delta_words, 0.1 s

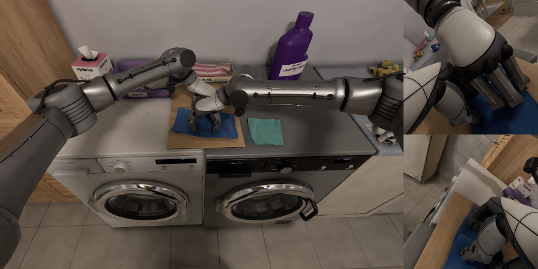R 9 525 482, -2 100 1, -99 -2 13, 44, tips 14 20 134, 25 81 135, 6 81 135, -11 81 132. L 17 526 561, 1 100 0, -99 1 14, 37, tips 14 -24 134, 25 -78 136, 7 -78 135, -11 -78 131. Base. Head 0 49. Camera 551, 0 76 66, 100 0 0

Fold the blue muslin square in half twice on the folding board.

R down 5 close 1t500500500i500500500m500500500r500501500 L down 4t500500500i500500500m500500500r500500500 B500500500
